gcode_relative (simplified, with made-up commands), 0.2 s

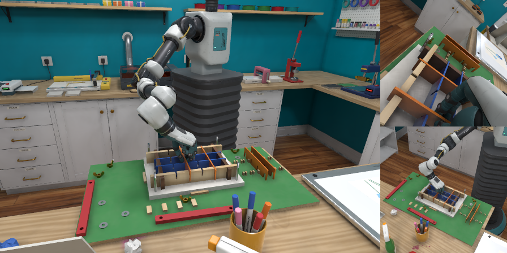R 417 -440 74, 1 3 -100, 36 93 3, 0, tips 15 39 124, 23 52 126, 7 53 125, -10 43 56, -22 42 51. Base. Camera 1050 -858 522, -76 52 -39, 56 83 2

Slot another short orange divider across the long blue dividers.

G91 G1 X0.0 Y-0.1 Z-6.8 A-0.1 B-0.2 C0.0 S0.0
